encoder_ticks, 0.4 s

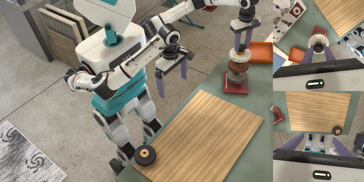R joints 115 4 -74 66 108 -115 70, 440 5 357, 0 0 -100, 0 -100 0, 128. L joints 125 61 -109 72 102 -107 -18, 475 475 268, 0 0 -100, -46 -89 0, 42. Torso joints 381. Camera 982 -548 1166, -57 39 -72, 68 72 -15
3360,2089,1201,2795,3275,741,2839,128,3473,2744,806,2863,3209,836,1844,42,381

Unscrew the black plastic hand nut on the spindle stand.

3359,2090,1201,2800,3275,743,2842,128,3498,2742,769,2868,3222,846,2349,32,383
